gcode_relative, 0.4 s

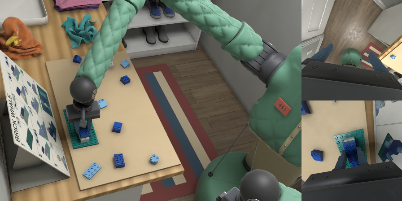R 778 -461 57, 0 0 -100, 93 -36 0, 30. L 719 151 240, 0 0 -100, 0 -100 0, 110. Camera 1238 229 1134, -52 -45 -73, -75 64 14

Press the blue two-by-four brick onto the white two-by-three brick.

T1 G91 G1 X1.3 Y1.5 Z5.8 A0.0 B0.0 C0.0 S20.5
T2 G91 G1 X0.3 Y-0.5 Z0.1 A0.0 B0.1 C0.0 S110.0
